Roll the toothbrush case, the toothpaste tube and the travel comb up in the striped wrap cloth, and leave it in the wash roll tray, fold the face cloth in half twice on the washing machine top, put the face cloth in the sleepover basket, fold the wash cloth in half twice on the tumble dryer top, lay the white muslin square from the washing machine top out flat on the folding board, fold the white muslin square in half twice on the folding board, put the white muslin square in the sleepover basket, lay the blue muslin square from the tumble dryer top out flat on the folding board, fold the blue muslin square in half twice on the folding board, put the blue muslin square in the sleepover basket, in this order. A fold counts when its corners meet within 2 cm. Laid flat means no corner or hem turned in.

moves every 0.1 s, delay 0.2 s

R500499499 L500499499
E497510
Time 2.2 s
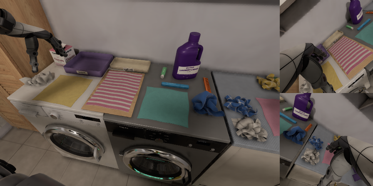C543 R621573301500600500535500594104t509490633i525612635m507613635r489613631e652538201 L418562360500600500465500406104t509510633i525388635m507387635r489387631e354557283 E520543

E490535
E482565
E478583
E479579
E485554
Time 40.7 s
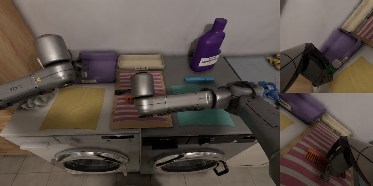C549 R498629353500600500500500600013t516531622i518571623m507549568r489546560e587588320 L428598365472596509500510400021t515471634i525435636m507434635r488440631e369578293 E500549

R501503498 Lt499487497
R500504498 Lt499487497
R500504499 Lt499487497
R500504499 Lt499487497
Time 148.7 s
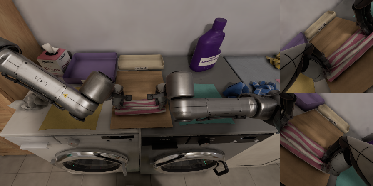C549 R523624339500599489490511599009t516538634i525563635m506563635r489564631e612586307 L476623338500599489489489401004t517458633i525438635m506436635r489437631e394530320 E500549

R500499498494500500500t500497500i500503500m500503500r500503500 L499499499495500500500t499504500i500496500m500496500r500496500
R501499498494500500500t500499500i500501500m500501500r500501500 L500498498494500500500t500501500i500499500m500499500r500499500
R500498497494500500500t499495500i500505500m500504500r500504500 L500498497494500500500t499504500i500496500m500496500r500496500
R500498498495500500500t499493500i500507500m500507500r500507500 L500498497494500500500t499507500i500494500m500494500r500494500
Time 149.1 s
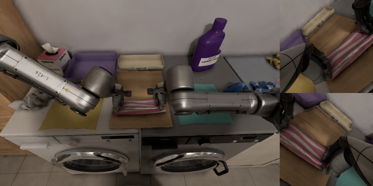C549 R523623339500598480490519598016t516535634i525566635m506567635r489567631e612585308 L476623338500598481489481402016t516465634i525433635m506433635r489432631e394528320 E500549

R500498498497500500500t498491500i500510500m500510500r500510500 Lt498510500i500491500m500491500r500491500e503493500
Rt499493500i500508500m500508500 Li500492500m500492500r500492500
R500499499
Rt500498500
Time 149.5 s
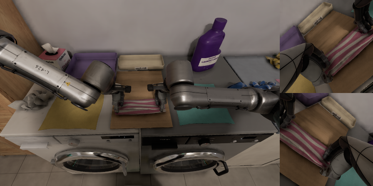C549 R523623338500596473490526596031t515527634i525574635m506574635r489575631e612583309 L476623337500596473490474404031t515473635i525426635m506426635r489425631e394525320 E500549

R499499499500499500500 L500499499500501500500
R497499499500497501500 L502499499500503499500
R495498500500494502500 L504498500500506498500
R494497500500493502500 L506497500500507498500
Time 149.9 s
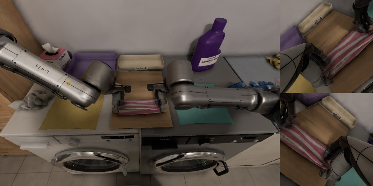C549 R523623338500596473490527596039t514523634i525579635m506579635r489579631e612583309 L476623337500596473489474404040t514477634i525421635m506421635r489421631e394524320 E500549

R493497500500493502500 L506497500500507498500
R493497499501492502500 L506497499500508498500
R493497499501493502500 L505498499500507498500
R496498499500496501500 L503498499500504498500
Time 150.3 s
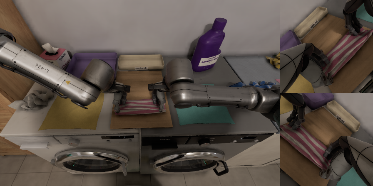C549 R520622338500596473480526594039t514523634i525579635m506579635r489579631e612583309 L478622337500596473480474406040t514477634i525421635m506421635r489421631e394524319 E500549

hold
hold
hold
R500500499 L501500499
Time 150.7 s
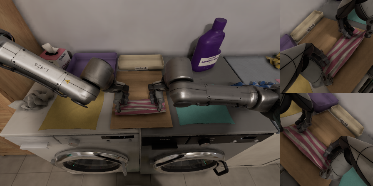C549 R518622338501596473474526593039t514523634i525579635m506579635r489579631e611583310 L480621337500596473473474407040t514477634i525421635m506421635r489421631e393524319 E500549

R500501499 L501501499
R500502498 L500502499
R500502498 L500503499
R500502498501500501500 L500503499
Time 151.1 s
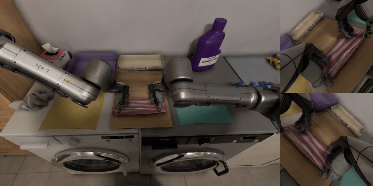C549 R518622338501596473474526593039t514523634i525579635m506579635r489579631e611583310 L480622337500596473473474407040t514477634i525421635m506421635r489421631e393525319 E500549

R500502499 L500503499500500501500
R501502499 L500503498
R501502499 L501503499
Li500501500
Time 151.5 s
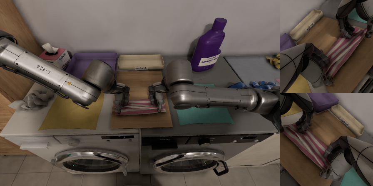C549 R518623338500597474474525593039t514523634i525579635m506579635r489579631e612584309 L480623337500596473473474407040t514477634i525421635m506421635r489421631e394526320 E500549

R499498499 L500498499
hold
hold
hold
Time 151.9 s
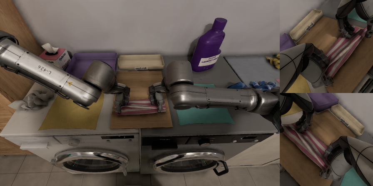C549 R518623338500597474474525593039t514523634i525579635m506579635r489579631e612584308 L480623337500596473473474407039t514477634i525422635m506421635r489421631e394526320 E500549

Li500499500
hold
R501499497 L500499497
R501499494499500500500 L500500493i501500500
R501499491 L500500491499500500500
R501499490498500500500 L500499490
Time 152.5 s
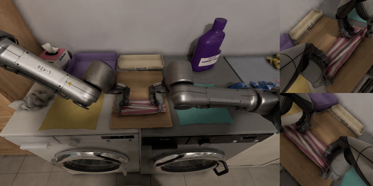C549 R519623338500597474474525593039t514523634i525579635m506579635r489579631e612584308 L480623336500596473473474407040t514477634i525421635m506421635r489421631e394526320 E500549

R501499490 L500499490499501499500
R500500490 L500500490
R500500491499500499500 L500500490498500500500
R500500491498500499500 L500500490i499500500
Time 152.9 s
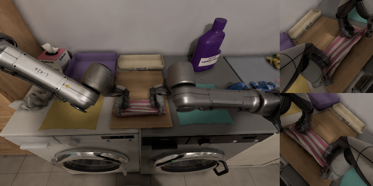C549 R519623334499596472474527593039t514523634i525579635m506579635r489579631e613584308 L480623333500596472472473408040t514477634i526421635m506421635r489421631e393527319 E500549

R500500491498500500500 L500501491498500500500
R500500490498500500500 L500501491498500500500
R500501490498500500500 L500501490498500500500
R500501490497500500500 L500501490498500500500i500500501
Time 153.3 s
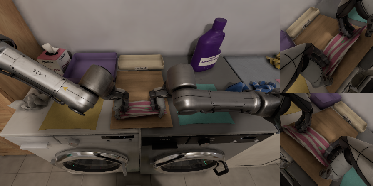C549 R519623330500595470474529592039t514523634i525579635m506579635r489579631e613585307 L480624329500595469472470409040t514477634i525421635m506421635r489421631e393528319 E500549

R500501491 L500501490498500500500
R500502492498500500500 L500502491498500500500i500501500
R500503492498500500500 L500504492497500500500
R500504491498500500500 L500504492
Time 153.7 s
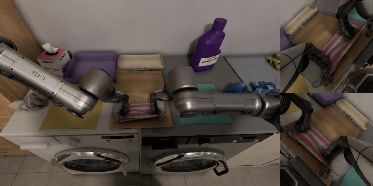C549 R519624327500594467474532591040t514523634i525579635m506579635r489579631e613586307 L480624325500594467472468409040t514477634i525421636m506421635r489421631e393528319 E500549

R500504491497500500500 L500504491498500500500
R500504491 L500504491497500500500i501498500e505499502
R500503492498500500500 L500504491e504499502
R500502491497499500500 L500502491498500501500e502500502
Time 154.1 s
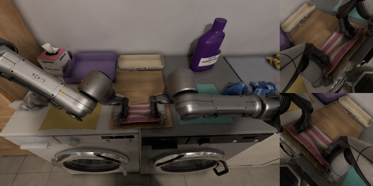C549 R519626323500593464474535590039t514523634i525579635m506578635r489579631e613587306 L480626322501593464473465410039t514477634i524423635m506421635r489421631e392530320 E500549

R500501490497499500500 L500502490497500501500i500497501
R500501490498500500500 L500502491497500500500
R500501493498500500500m501501500 L500502493
R499500496 L499501496i501496501
